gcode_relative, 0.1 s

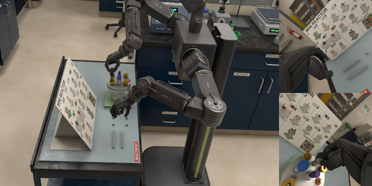R 453 1 212, 3 -1 -100, 100 -5 3, 11, tips 11 28 104, 20 51 105, 6 51 105, -9 36 47, -19 35 42. L 406 372 207, 0 0 -100, -100 0 0, 33, tips 12 -17 104, 20 -62 106, 5 -62 105, -8 -34 55, -18 -33 50. Base. Camera 451 1534 1146, -8 -82 -57, -100 4 8

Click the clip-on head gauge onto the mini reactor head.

T1 G91 G1 X0.0 Y0.0 Z0.0 A0.0 B0.0 C0.0 S0.0
T2 G91 G1 X0.0 Y0.0 Z0.0 A0.0 B0.0 C0.0 S32.3
